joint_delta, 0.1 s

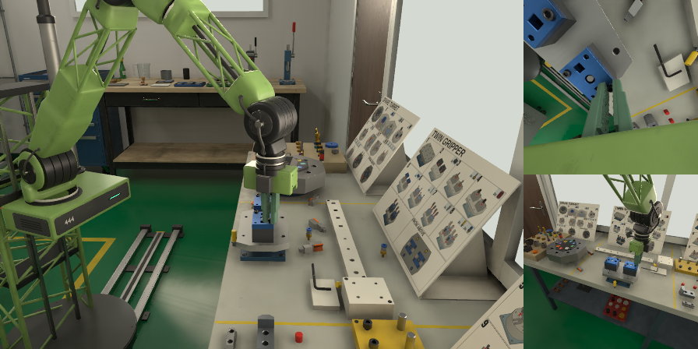R joints 8 37 97 -1 46 -96, 867 -108 109, 1 -1 -100, 100 -2 1, 8. Torso joints 580. Camera 1154 -875 535, -35 87 -35, 93 37 0

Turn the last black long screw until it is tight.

R500501499499502696492
